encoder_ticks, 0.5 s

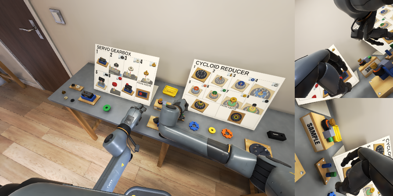R joints 31 30 -67 97 -14 -93 61, 546 -128 67, 11 -55 -83, 99 -1 14, 26, tips 17 19 124, 26 79 125, 6 44 75, -13 40 67. L joints -27 3 -22 106 -54 3 45, 494 96 86, 69 -17 -71, -66 25 -71, 31, tips 16 -23 124, 26 -71 125, 6 -70 124, -13 -40 67. Torso joints 721. Base. Camera 127 12 671, 63 9 -77, 14 -99 0
2398,2394,1286,3157,1894,986,2748,26,17,19,124,26,79,125,6,44,75,-13,40,67,1740,2078,1793,3249,1429,2083,2556,31,16,-23,124,26,-71,125,6,-70,124,-13,-40,67,721,0,0,2048

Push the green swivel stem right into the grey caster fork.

2397,2374,1268,3096,1877,1017,2768,10,17,30,122,25,61,123,6,44,73,-13,41,65,1740,2078,1793,3249,1429,2084,2556,31,17,-22,124,26,-71,125,6,-70,124,-13,-40,67,721,0,0,2048
